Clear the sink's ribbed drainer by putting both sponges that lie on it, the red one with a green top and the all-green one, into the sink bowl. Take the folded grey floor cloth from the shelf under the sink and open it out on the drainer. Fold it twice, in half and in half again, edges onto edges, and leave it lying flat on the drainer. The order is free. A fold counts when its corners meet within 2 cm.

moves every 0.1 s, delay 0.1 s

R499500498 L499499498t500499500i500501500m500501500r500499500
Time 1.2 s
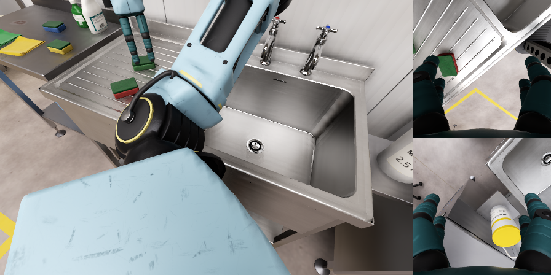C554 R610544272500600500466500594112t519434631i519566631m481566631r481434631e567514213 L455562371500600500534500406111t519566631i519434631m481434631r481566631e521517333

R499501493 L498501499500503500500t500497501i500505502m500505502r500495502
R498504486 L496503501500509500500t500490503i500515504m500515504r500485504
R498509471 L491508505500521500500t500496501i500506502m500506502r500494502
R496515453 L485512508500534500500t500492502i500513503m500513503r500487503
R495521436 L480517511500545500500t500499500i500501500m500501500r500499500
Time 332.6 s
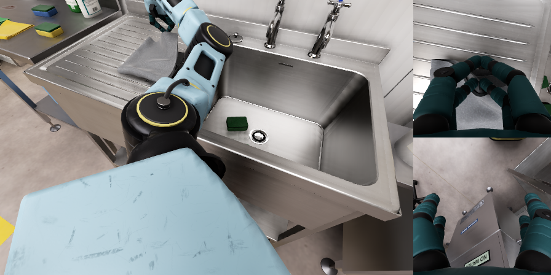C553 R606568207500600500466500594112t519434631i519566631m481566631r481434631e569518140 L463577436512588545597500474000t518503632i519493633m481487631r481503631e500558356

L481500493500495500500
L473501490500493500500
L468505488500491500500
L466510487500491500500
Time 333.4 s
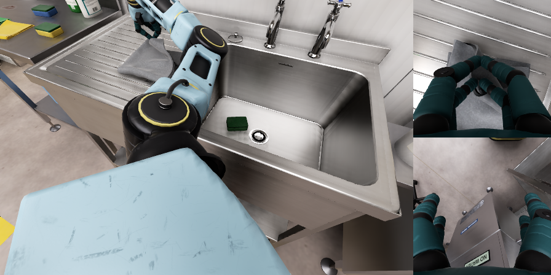C553 R606568207500600500466500594112t519434631i519566631m481566631r481434631e569518140 L448582431506588547599500488000t518503632i519493633m481487631r481503631e497561357

L483517493500494501500
L488512494
L492507496
hold
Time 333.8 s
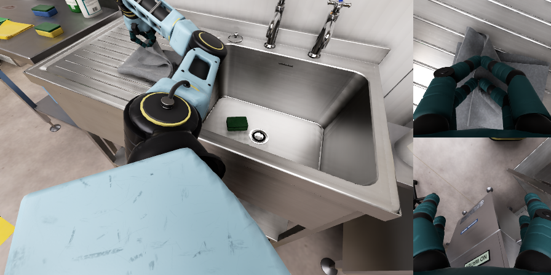C553 R606568207500600500466500594112t519434631i519566631m481566631r481434631e569518140 L443588430503588547600500494000t518503632i519493633m481487631r481503631e497563356

L498500498
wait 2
Lt500486492i500521488m500519491r500483490
Lt500497496i500509493m500510495r500495495
Lt500511499i500494498m500498499r500510499
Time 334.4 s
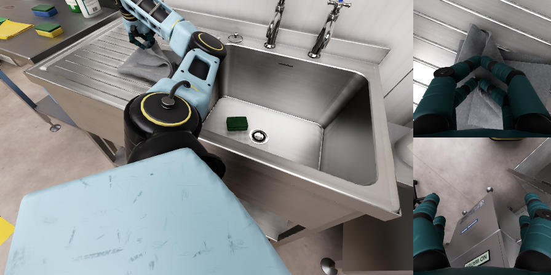C553 R606568207500600500466500594112t519434631i519566631m481566631r481434631e569518140 L443588429502588547600501494000t518504631i519493632m481487631r481504631e497563356

Lt500516500i500487499m500493500r500516500
Lm500492501r500516501
Lt500508500r500511501
Lr500504500
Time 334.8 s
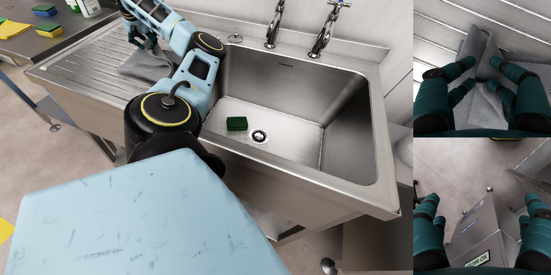C553 R606568207500600500466500594112t519434631i519566631m481566631r481434631e569518140 L443588429502588547600501494021t518519631i519481631m481481631r481520631e497563356

Lm500499500
L499496499
L499491499
L500481499500499499500
L502467499
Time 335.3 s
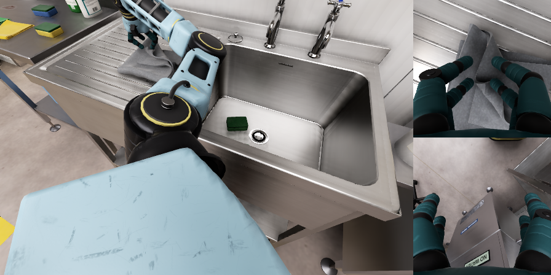C553 R606568207500600500466500594112t519434631i519566631m481566631r481434631e569518140 L442587429502588547600501494024t518520631i519480631m481480631r481520631e496562357

L507461499500494499500
L515462498502483500500
L523471497504472501500
L532480497505463502500e541515486
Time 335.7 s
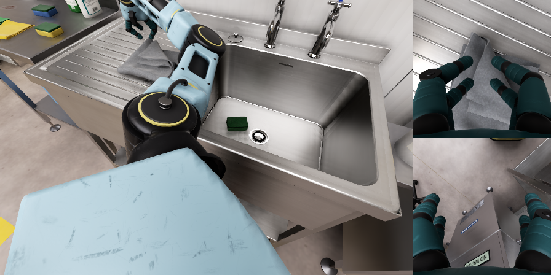C553 R606568207500600500466500594112t519434631i519566631m481566631r481434631e569518140 L445576429498588547600500504024t518520631i519480631m481480631r481520631e499560356

L538490496506458503500
L543499496506456503500
L545508496506456503500
L545517496506456503500
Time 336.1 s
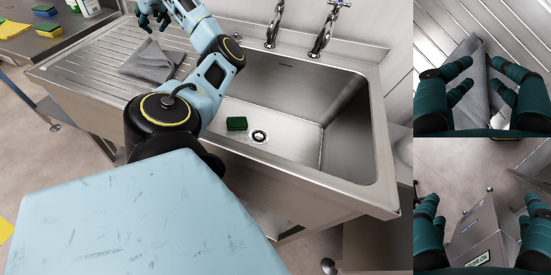C553 R606567204500600500466500594112t519434631i519566631m481566631r481434631e568516138 L457572426475585546589501546024t518520631i519480631m481480631r481520631e513564348

L541521496505461503500
L533520496504469502500
L522514497503479502500
L512508498
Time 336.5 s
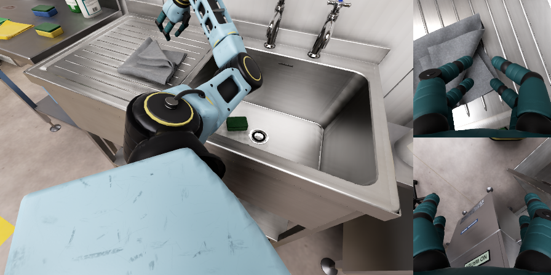C553 R605567204500600500466500594112t519434631i519566631m481566631r481434631e568517137 L469578425455582536563500578024t518520631i519480631m481480631r481520631e519570343

hold
hold
hold
hold
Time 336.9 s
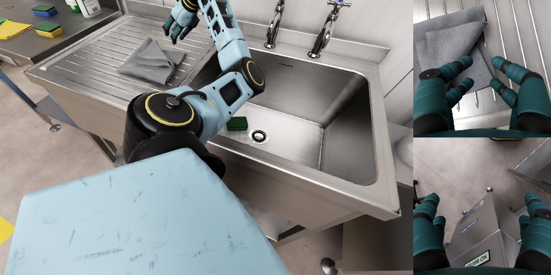C553 R605567204500600500466500594112t519434631i519566631m481566631r481434631e568517137 L471579425452581534558500582024t518520631i519480631m481480631r481520631e520570342

L496497501500503499500t500502500i500498500m500498500r500502500
L492494504500508499500
L485490509500517499500
L478486513499525500500e486492511
L473483518499532500500e480487515
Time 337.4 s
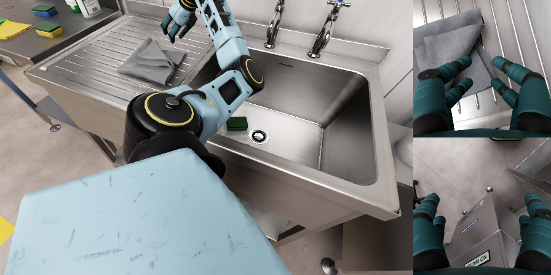C553 R607567207500600500465500594112t519434631i519566631m481566631r481434631e571516140 L469577429456581538565500576028t518522631i519478631m481478631r481522631e519568346

L468481521500536500500e473482519
L466483523500539499500
L464486523500540499500
L462492525500541499500
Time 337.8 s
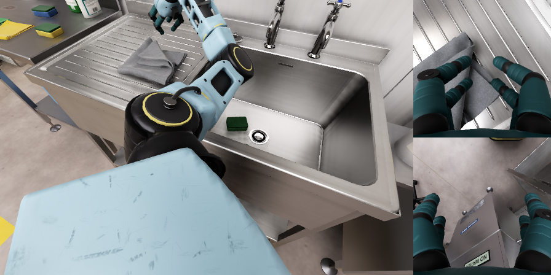C553 R605567204500600500466500594112t519434631i519566631m481566631r481434631e568517137 L460573434474582550589501545028t518522631i519478631m481478631r481522631e508562350

L460498526500541499500
L460503527500539499500
L462506525501536499500
L469506519501529499500
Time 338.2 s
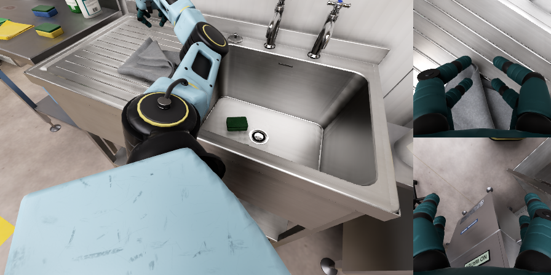C553 R605567204500600500466500594112t519434631i519566631m481566631r481434631e568517137 L448573443498584555600500504028t518522631i519478631m481478631r481522631e489553356

L478505512501521499500
L487503506501512499500
hold
hold
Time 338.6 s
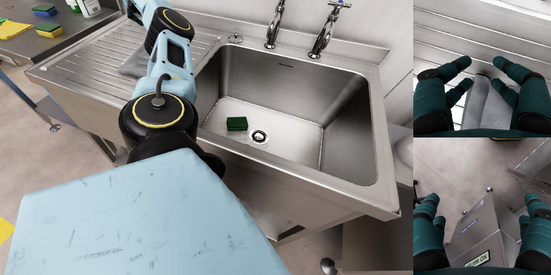C553 R606569207500600500466500594112t519434631i519566631m481566631r481434631e570518140 L442576449510584554598499482028t518522631i519478631m481478631r481522631e476551358

L499500499501501500500
hold
hold
hold
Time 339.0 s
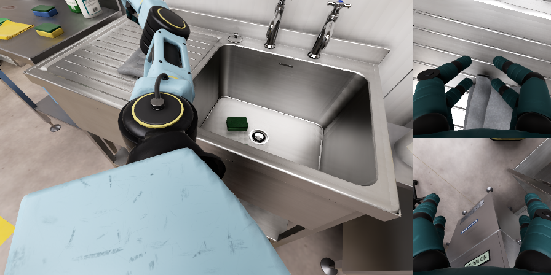C553 R606569207500600500466500594112t519434631i519566631m481566631r481434631e569518140 L441576450511583554598500481028t518522631i519478631m481478631r481522631e476551358

L499502499
L498506498
L497513498
L495520498
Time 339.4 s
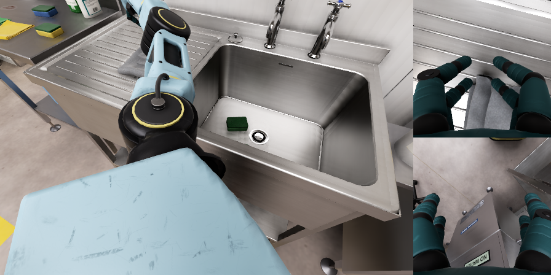C553 R606569207500600500466500594112t519434631i519566631m481566631r481434631e569518140 L441578450511583555598500481028t518522631i519478631m481478631r481522631e476552358

L495525498
L496527499
L497524498
L498520498
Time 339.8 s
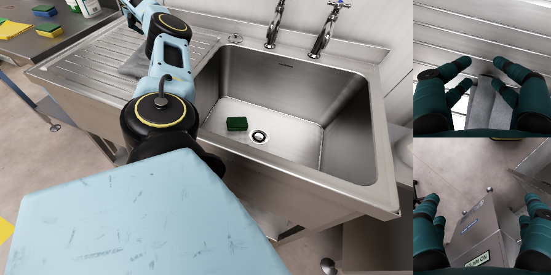C553 R606569207500600500466500594112t519434631i519566631m481566631r481434631e570518140 L440586450511583555598499481028t518522631i519478631m481478631r481522631e477554358

L499517498
L500515498
L500511498
L500507498
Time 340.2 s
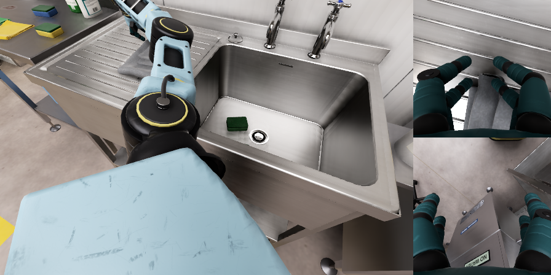C553 R606569207500600500466500594112t519434631i519566631m481566631r481434631e569518140 L440592449511583555598500481028t518522631i519478631m481478631r481522631e478556358

L500504499
hold
hold
hold
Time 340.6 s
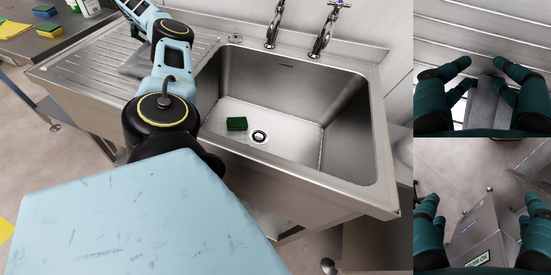C553 R606569207500600500466500594112t519434631i519566631m481566631r481434631e569518140 L440593450511583555598500481028t518522631i519478631m481478631r481522631e479556358

hold
Lt500495500i500505500m500505500r500495500
hold
Lt500495500i500505500m500505500
Lt500495500i500505500m500505500r500495500
Lt500495500i500505500m500505500r500495500
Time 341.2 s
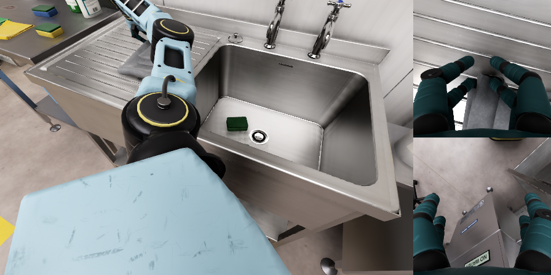C553 R606569207500600500466500594112t519434631i519566631m481566631r481434631e569518140 L440593450511583555598500481018t518517631i519483631m481483631r481518631e479556358

Lt500495500i500505500m500505500
Lt500495500i500505500m500505500r500495500
Lt500495500i500505500m500505500r500495500
Lt500495500i500505500m500505500r500495500
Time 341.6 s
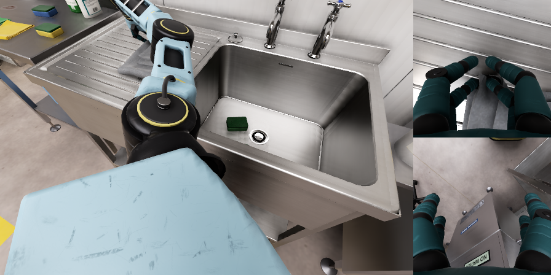C553 R606569207500600500466500594112t519434631i519566631m481566631r481434631e569518140 L440593450511583555598500481006t518511631i519489631m481488631r481512631e479556358

Lt500495500i500505500m500505500r500495500
Lt500495500i500505500m500506500r500494500
Lt500495500i500505500m500507499r500493499
L499495498t500494500i500506500m500508499r500492499
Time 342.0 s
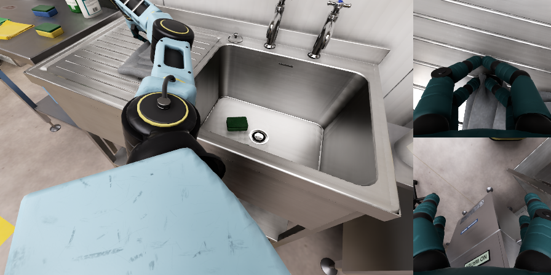C553 R606569207500600500466500594112t519434631i519566631m481566631r481434631e569518140 L440593450511583555598500481000t518506632i519492632m481490633r481511633e479556358

L499489497t500496499i500506499m500505498r500495498
L498483497t500493496i500510495m500512495r500488495
L499479497t500488494i500518491m500519491r500481491
L499482497t500484492i500524487m500525487r500474487
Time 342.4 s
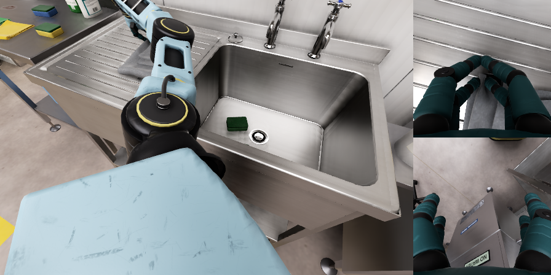C553 R606569207500600500466500594112t519434631i519566631m481566631r481434631e570518140 L439590449511583554598500481000t518504632i519493633m481491633r481510633e478555358

L499488497i500524487m500526487
L499494498t500485492r500474487
hold
Lm500525486
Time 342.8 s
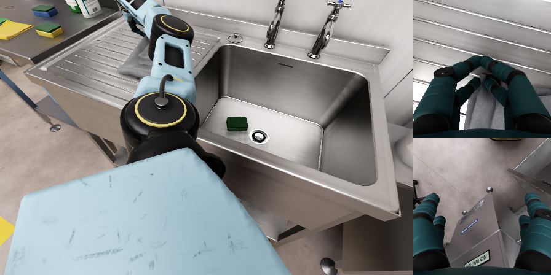C553 R606569207500600500466500594112t519434631i519566631m481566631r481434631e570518140 L439586449511583554598500481000t518503632i519493633m481492633r481510633e478554358

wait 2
L499494496501499500500
L498487494
L497476489503497500500
L494465483504496499500e511500501
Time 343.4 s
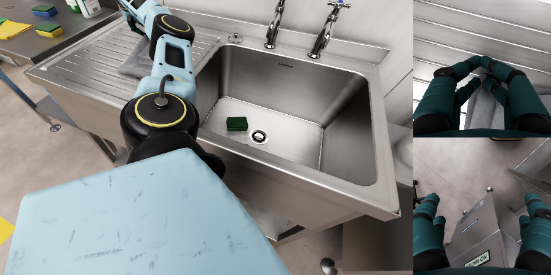C553 R606569207500600500466500594112t519434631i519566631m481566631r481434631e570518140 L439584448510583555598500482000t518503632i519493633m481492633r481510633e480554358

L492458476505494499500
L490453470505493499500
L487452464506491499500
L485452458506490499500
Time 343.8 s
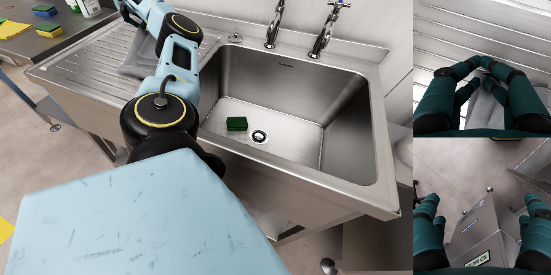C553 R606569207500600500466500594112t519434631i519566631m481566631r481434631e569518140 L437571441507580560599500488000t518503632i519493633m481492633r481509633e485554358

L484455453505489499500
L482458449505489500500
L481463446505488500500e512495500
L480469442505488500500e511494499
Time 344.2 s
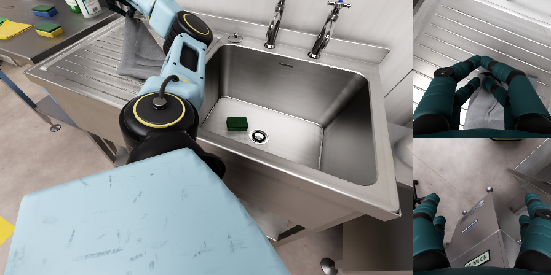C553 R606569207500600500466500594112t519434631i519566631m481566631r481434631e569518140 L431557427500576565600500500000t518503632i519493633m481492633r481509633e489553358

L479475439504487500500
L479480438504487500500r500475486
L479488440504488500500
L481497443503489500500
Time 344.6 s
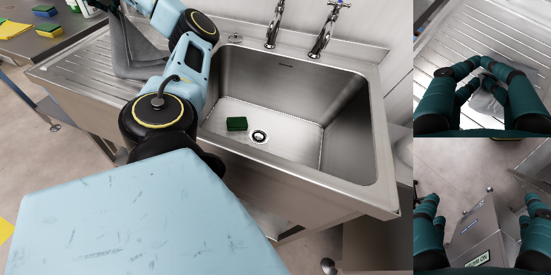C553 R606569207500600500466500594112t519434631i519566631m481566631r481434631e569518140 L425550409491572569599500513000t518503632i519493633m481491633r481509633e492553358

L483506450502490500500
L485512457501492500500
L488513467500494500500
L491511477500496500500
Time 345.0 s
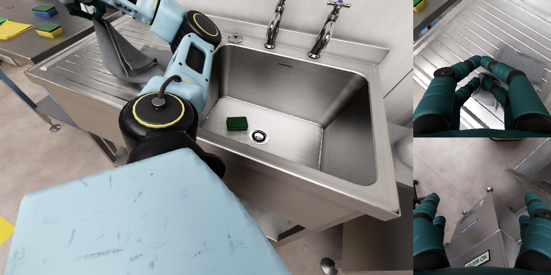C553 R606569207500600500466500594112t519434631i519566631m481566631r481434631e570518140 L420551394483569570597500523000t518503632i519493633m481491633r481509633e493554358

L495507486
hold
hold
L499500498
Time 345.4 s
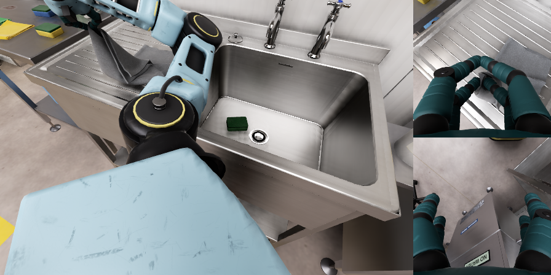C553 R606569207500600500466500594112t519434631i519566631m481566631r481434631e570518140 L418553390482569570597500526000t518503632i519493633m481491633r481509633e493554358

hold
hold
hold
L499499499
L500498503
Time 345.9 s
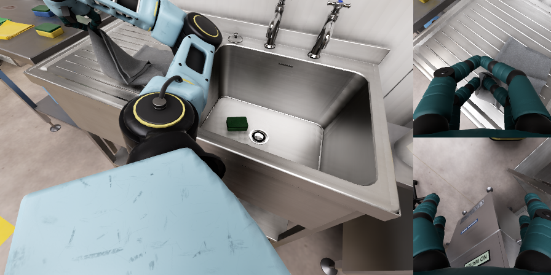C553 R606569207500600500466500594112t519434631i519566631m481566631r481434631e570518140 L418553389482569570597500526000t518503632i519493633m481491633r481509633e493554358

L502496508500501500500
L505494518499503500500
L508492527499505500500
L511494536498507499500
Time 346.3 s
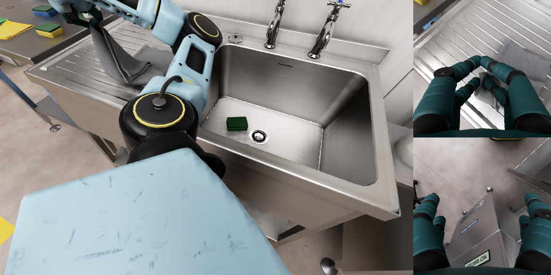C553 R606569207500600500466500594112t519434631i519566631m481566631r481434631e570518140 L420552394483570569597500523000t518503632i519493633m481491633r481509633e493554358

L513497542497508499500
L514504547496511499500
L515511551495512499500
L515518551495513499500
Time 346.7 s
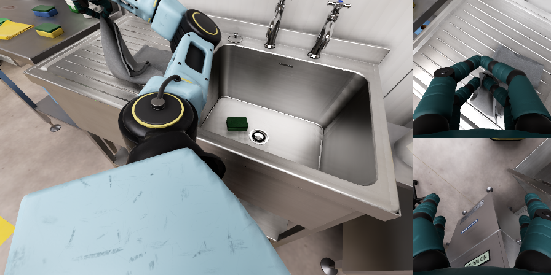C553 R606569207500600500466500594112t519434631i519566631m481566631r481434631e569518140 L424553409491573567599500513000t518503632i519493633m481491633r481509633e492552358

L515524550495513500500
L514528546496512500500
L514531543496512500500
L513533539496511500500
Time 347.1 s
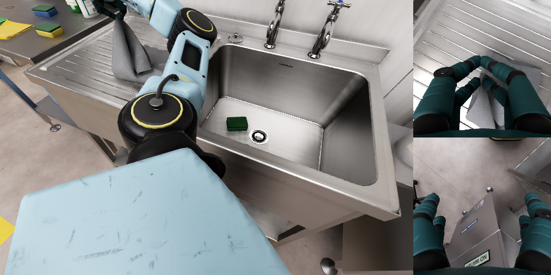C553 R606569207500600500466500594112t519434631i519566631m481566631r481434631e570518140 L429561424500578563600500500000t518503632i519493633m481492633r481509633e490552358

L512535537496511500500
L510534532496510500500
L508532527497508500500
L507529521497507501500
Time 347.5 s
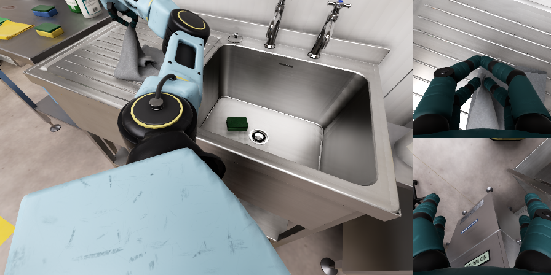C553 R606569207500600500466500594112t519434631i519566631m481566631r481434631e569518140 L433572435507581559599500489000t518503632i519493633m481492633r481509633e486552359

L505526517497507501500
L504521513497506501500
L503515509
L501509505
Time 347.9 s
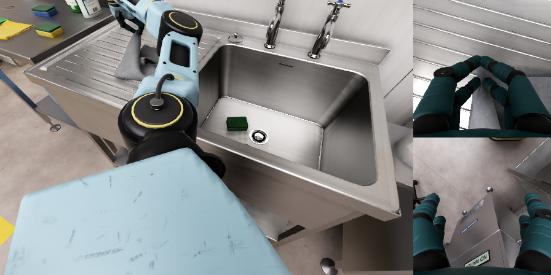C553 R606569207500600500466500594112t519434631i519566631m481566631r481434631e569518140 L434580440510583555598500482000t518503632i519493633m481492633r481509633e482553359

L500504501500501500500
hold
L499499499
hold
hold
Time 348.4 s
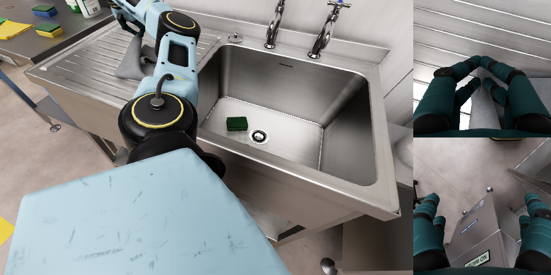C553 R606569207500600500466500594112t519434631i519566631m481566631r481434631e569518140 L434581441510583555598500482000t518503632i519493633m481492633r481509633e482553359

hold
L500500500
L500502502
L501505505500501500500
L502508508
L501512508
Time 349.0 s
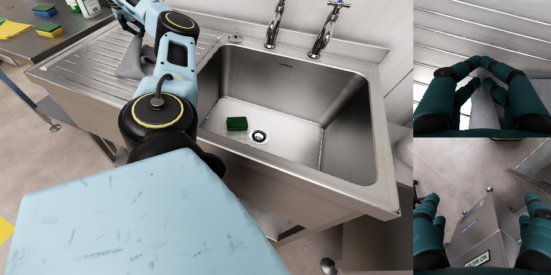C553 R606569207500600500466500594112t519434631i519566631m481566631r481434631e569518140 L435582442511583555598500481000t518503632i519493633m481492633r481509633e481553359

L501515507
L501516505
L501516504
L500513502
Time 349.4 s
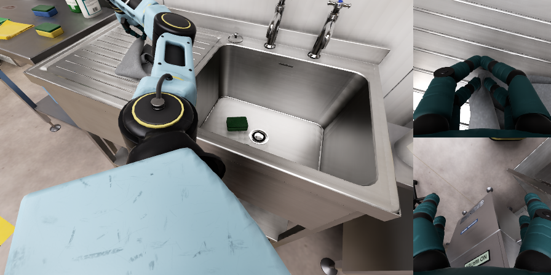C553 R606569207500600500466500594112t519434631i519566631m481566631r481434631e570518140 L435587444511583555598500481000t518503632i519493633m481492633r481509633e480554358

L500509501
hold
hold
hold
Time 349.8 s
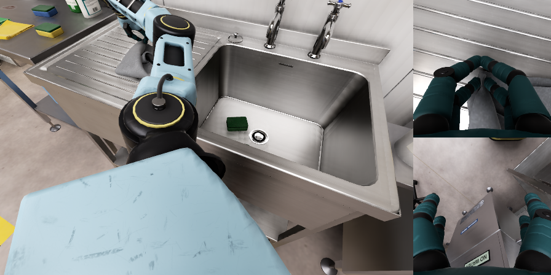C553 R606569207500600500466500594112t519434631i519566631m481566631r481434631e570518140 L435590445511583555598500481000t518503632i519493633m481492633r481509633e480554358

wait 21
Li500523487m500524487r500476487
Lt500494496i500514492m500515492r500485492
Lt500508499i500497497m500499497r500501497
Lt500517499i500487498m500488498r500511498
Li500486499m500487498r500512498
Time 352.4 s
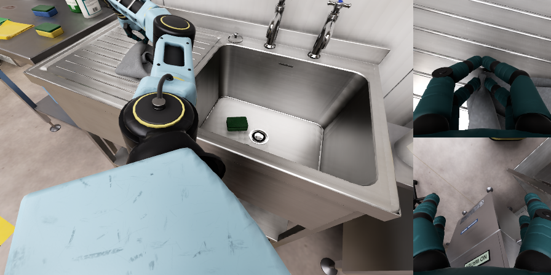C553 R606569207500600500466500594112t519434631i519566631m481566631r481434631e570518140 L435590445511583555598500481004t518511631i519490630m481489631r481512631e480554358

Lm500488499r500511499
Lm500495500r500505500
L499499499r500501500
L499498499
L499493500
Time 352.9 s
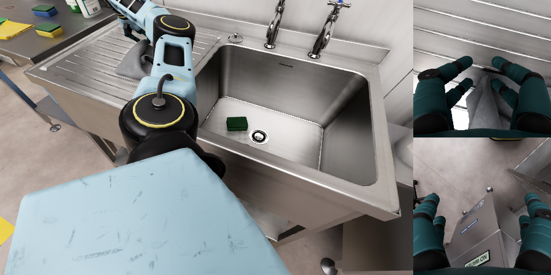C553 R606569207500600500466500594112t519434631i519566631m481566631r481434631e570518140 L435590445511583555598500481025t518520631i519479631m481478631r481522631e480554358

L500486500
L501473500
L503463499501497500500
Re500500500 L506460493502488501500e519500501
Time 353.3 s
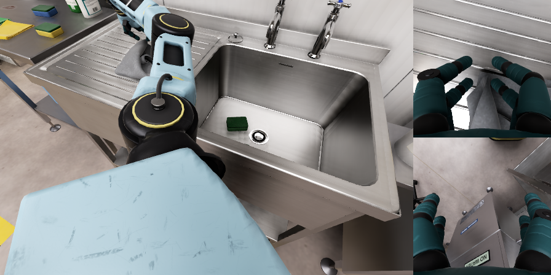C553 R606569207500600500466500594112t519434631i519566631m481566631r481434631e570518140 L436585445511583555598500481025t518521631i519479631m481478631r481521631e479553358

L511463487503477501500
L516469479504467502500
L520474473505460502500
L523479469505457502500
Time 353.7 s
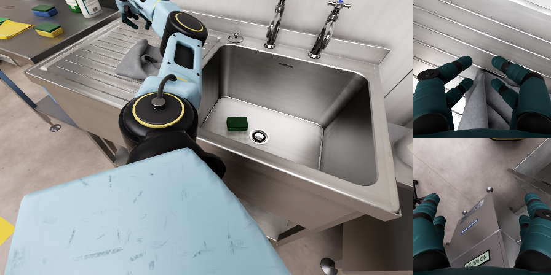C553 R606569207500600500466500594112t519434631i519566631m481566631r481434631e570518140 L439574442496582558600502505025t518521631i519479631m481478631r481521631e494555358

L525484467505455502500
L527490465505454502500
L528494465505454503500
L529498465504455503500
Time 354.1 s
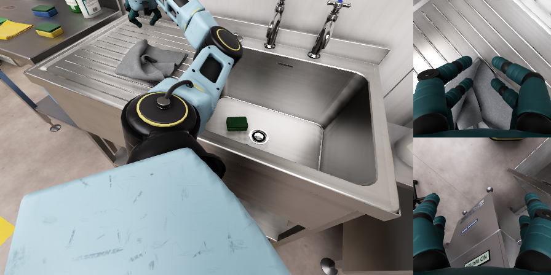C553 R605567204500600500466500594112t519434631i519566631m481566631r481434631e568517138 L446568430468578554587502550025t518521631i519479631m481478631r481521631e511561349

L528500467504458503500e527525480
L523501473503466502500
L516501480502475502500
L509500488501485501500
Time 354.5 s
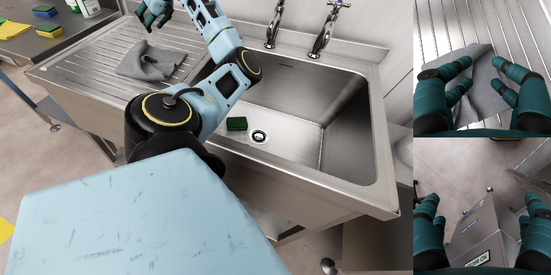C553 R605567204500600500466500594112t519434631i519566631m481566631r481434631e568517137 L454568420446575539559500581025t518521631i519479631m481478631r481521631e519568344

L503500493
hold
L500500498
hold
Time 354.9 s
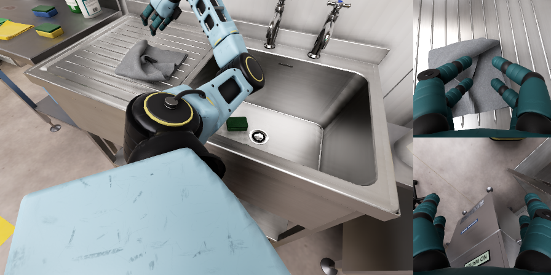C553 R605567204500600500466500594112t519434631i519566631m481566631r481434631e568517137 L456568418442574534551500586025t518521631i519479631m481478631r481521631e519568343

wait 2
Lt500501500
L498502498500501500500
L497506497500504499500t500504500i500496500m500496500r500504500
L495513495499508499500
L493520493499511498500m500497500
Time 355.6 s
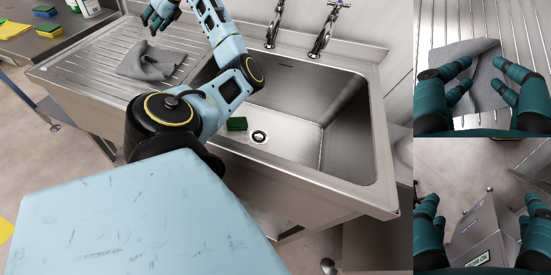C553 R605567204500600500466500594112t519434631i519566631m481566631r481434631e568517137 L455569418443574535553500585029t518523631i519477631m481477631r481523631e520569343

L492524492499513498500
L491525492499513498500
L492521493499511498500
L494516494499509498500
